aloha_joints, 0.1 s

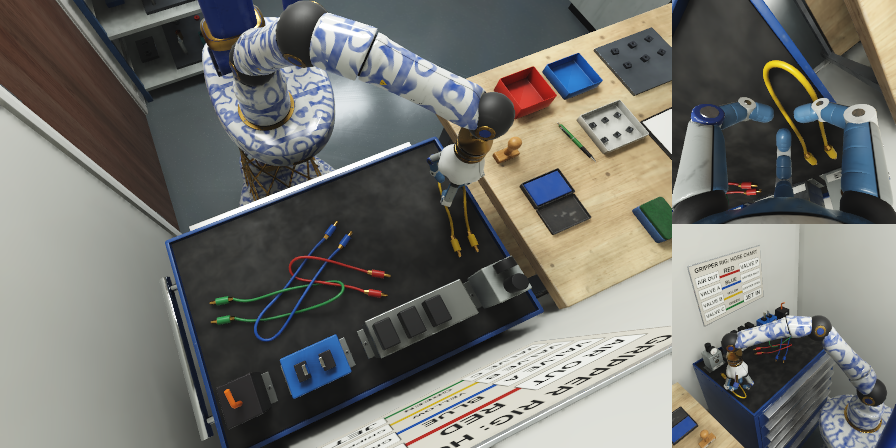R joints -11 39 36 72 -23 76 28, 524 288 32, 1 -1 -100, 95 31 0, 26, tips 0 -21 132, 18 11 132, -18 10 133. Torso joints 490. Base. Camera 767 -82 786, -33 13 -94, 40 92 -1
[-0.198, 0.689, 0.620, 1.249, -0.402, 1.321, 0.488, 0.18, 0.000, -0.021, 0.132, 0.018, 0.011, 0.132, -0.018, 0.010, 0.133, 0.490, 0.000, 0.000, 0.000]

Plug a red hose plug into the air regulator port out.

[-0.173, 0.688, 0.626, 1.303, -0.411, 1.274, 0.431, 0.18, 0.000, -0.021, 0.132, 0.018, 0.011, 0.132, -0.018, 0.011, 0.133, 0.490, 0.000, 0.000, 0.000]
